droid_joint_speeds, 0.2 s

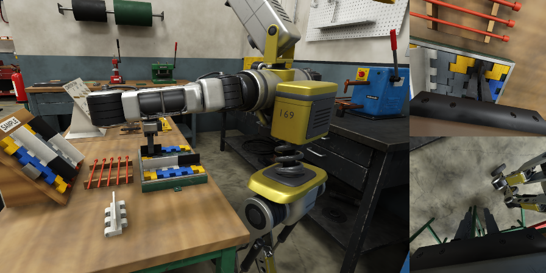R joints 86 64 -73 138 -81 100 9, 291 -215 152, 0 0 -100, -91 41 0, 28. L joints 73 77 -80 123 83 -87 116, 350 316 63, 1 0 -100, 94 -34 0, 4. Torso joints 409. Base. Camera -410 651 412, 74 -58 -34, -61 -79 2

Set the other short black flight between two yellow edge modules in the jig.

[0.00, 0.00, 0.00, 0.00, 0.00, 0.00, 0.00, 0.75, 0.00, 0.00, 0.00, 0.00, 0.00, 0.00, 0.00, 0.78, 0.000, 0.000, 0.000, 0.00]
